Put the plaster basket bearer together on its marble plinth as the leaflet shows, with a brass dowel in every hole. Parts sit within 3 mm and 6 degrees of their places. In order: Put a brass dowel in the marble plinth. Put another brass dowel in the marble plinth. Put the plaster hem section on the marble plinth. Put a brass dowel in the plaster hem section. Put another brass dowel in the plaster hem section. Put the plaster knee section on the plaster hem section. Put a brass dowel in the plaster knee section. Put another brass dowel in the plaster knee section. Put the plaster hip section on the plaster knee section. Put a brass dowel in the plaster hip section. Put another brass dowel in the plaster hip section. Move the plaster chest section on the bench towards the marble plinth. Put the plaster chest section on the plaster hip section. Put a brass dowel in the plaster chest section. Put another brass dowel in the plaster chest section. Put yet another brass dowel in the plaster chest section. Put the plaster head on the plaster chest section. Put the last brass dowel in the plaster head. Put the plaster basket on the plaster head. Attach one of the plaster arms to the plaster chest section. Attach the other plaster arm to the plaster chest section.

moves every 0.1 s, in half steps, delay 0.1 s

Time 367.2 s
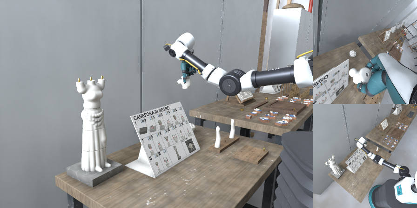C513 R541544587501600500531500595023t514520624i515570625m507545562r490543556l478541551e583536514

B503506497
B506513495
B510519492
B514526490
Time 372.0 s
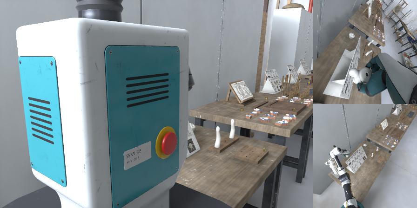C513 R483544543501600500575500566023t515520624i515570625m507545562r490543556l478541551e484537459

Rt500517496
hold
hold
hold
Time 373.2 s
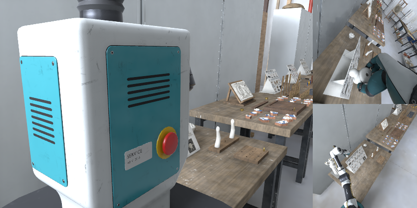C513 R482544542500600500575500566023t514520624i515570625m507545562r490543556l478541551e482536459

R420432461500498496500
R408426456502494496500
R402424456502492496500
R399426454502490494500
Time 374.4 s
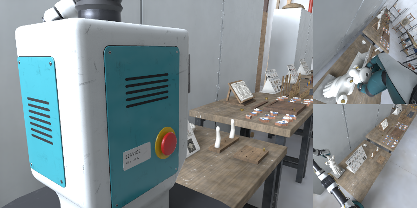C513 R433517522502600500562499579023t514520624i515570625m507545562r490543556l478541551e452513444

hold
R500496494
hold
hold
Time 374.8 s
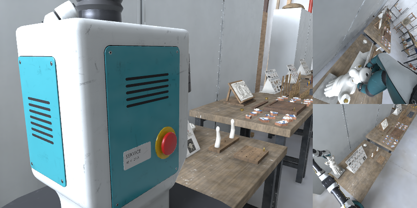C513 R433521522501600500561500579023t514520624i515570625m507545562r490543556l478541551e452516444

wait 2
R502496496
hold
R502496496
hold
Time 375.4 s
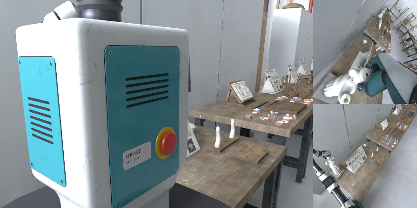C513 R433521522501600500561500579023t514520624i515570625m507545562r490543556l478541551e452516444

hold
R500498496
R500502496502504500500
R498506496
R498508496500502500500
R500508496
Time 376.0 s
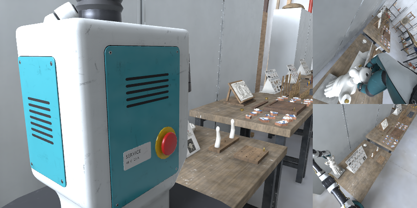C513 R433522522501600501563499578023t514520624i515570625m507545562r490543556l478541551e452517444

R502508494500500502500
R504506492504500504500
R504506492508500504500
R504506492
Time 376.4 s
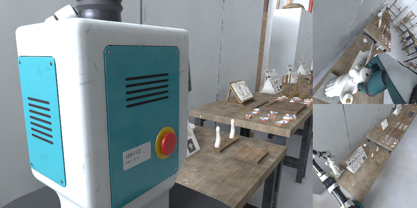C513 R432524522500600500563500578023t514520624i515570625m507545562r490543556l478541551e452520444

R502504492502500502500
R500504494
R500508496
R500508496
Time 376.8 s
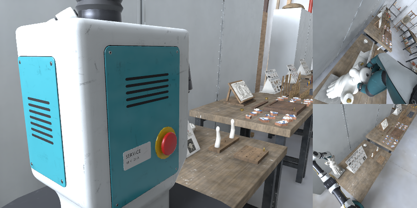C513 R433527521498600503563499578023t514520624i515570625m507545562r490543556l478541551e452525444

R500508496
R500496496
hold
R500496496
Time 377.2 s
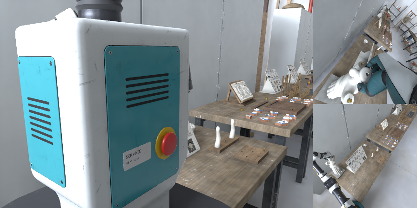C513 R433527521498600504563499578023t514520624i515570625m507545562r490543556l478541551e452525444

hold
hold
hold
Rt501510499i501490498
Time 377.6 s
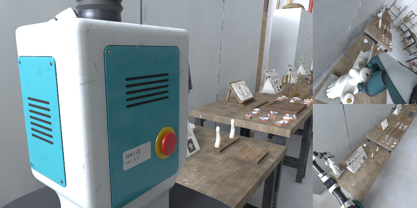C513 R433527521498600503563499578023t514520624i515570625m507545562r490543556l478541551e452525444

R500494496t500501500i500499500
Rt500498500i500502500
R500490496t500496500i500504500
R500470496t500491500i500511500m500499502r500499502l500499501
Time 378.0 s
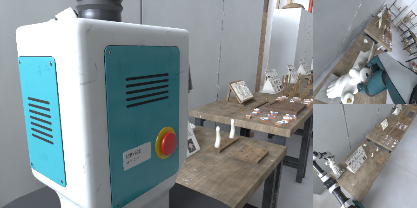C513 R433527521498600503563499578025t514519624i515572626m507545562r490543556l478541551e452525444

R502448496t500488500i500514500m500498507r500498504l500499503
R504436496t500493500i500510500m500499508r500499503
R508438498m500499507r500499506l501499505
R526448508502498502500t501500500m500500505r500499505
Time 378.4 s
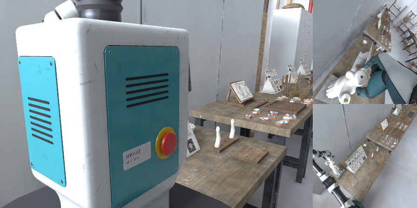C513 R433518521498600503563499578041t514508624i515585626m507543568r490541559l478540553e452517444

R549462517504496504500m500500504r500500504l500500503
R573482526504492504500r500500502l500500502
R586504531504490504500r500500502l500500502
R588536533502488502500
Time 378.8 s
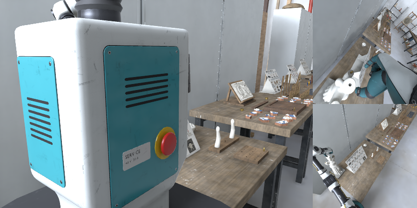C513 R442511525495600505561499580042t515508624i515585626m507543574r490541564l478540557e456514448

R582562529500488500500
R577584525498488498500r500500501l501499501
R575592521496490498500
R577596515498492498500
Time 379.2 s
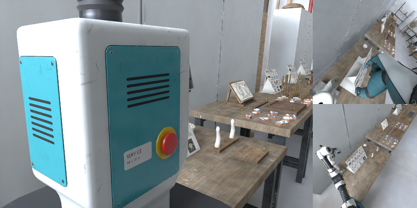C513 R457521531494600505554499584042t515508624i515585626m507544574r490541565l478540559e469530455

R583596511500494500500
R586592507500496500500
R588588505500498498500
R588588503500498496500
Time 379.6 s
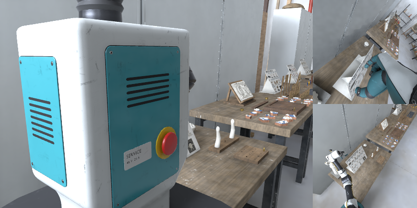C513 R476544536495600503549500587042t515508624i515585626m507544574r490540566l479539560e491548456

R588590503500498496500
R584586503498498496500
R578578503
R564562500498502498500
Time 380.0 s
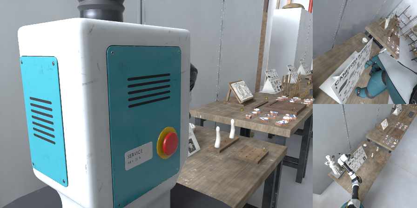C513 R494563537498600503548499588042t515508624i515585626m507544574r490540566l479539560e518556453

R550544497496502498500
R526522496
hold
hold
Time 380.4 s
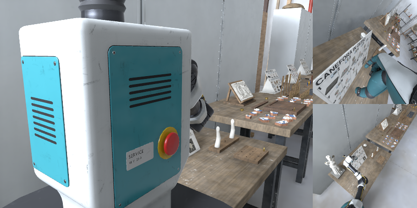C513 R504574537499600501549500587042t515508624i515585626m507544574r490540566l479539560e533554450

hold
R500498498
B497500500
B488500500
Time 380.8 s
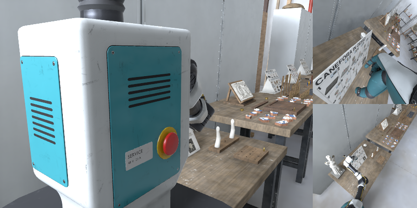C513 R504574537499600501549500587042t515508624i515585626m507544574r490540566l479539560e534554450

B476499500
B464498500
B453498500
B445498500
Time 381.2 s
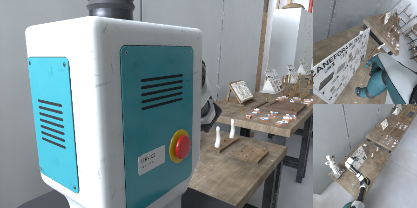C513 R511574532500600500548500587042t515508624i515585626m507544574r490540566l479539560e543553444

B440498500
B438497500
B438497500
B441498500
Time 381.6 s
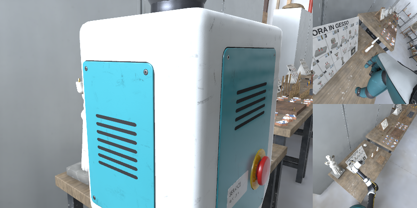C513 R533574516499600501549500587042t515508624i515585626m507544574r490540566l479539560e562553429

B447498500
B455498500
B466499500
B478499500
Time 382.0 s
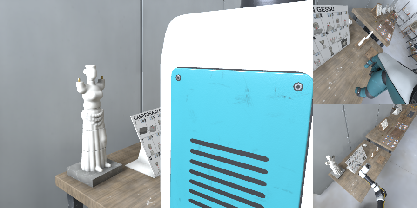C513 R552573501499600501549500587042t515508624i515585626m507544574r490540566l479539560e580554415

R492498504500500500500 B491499500
B499498500
B500494500
B500489501
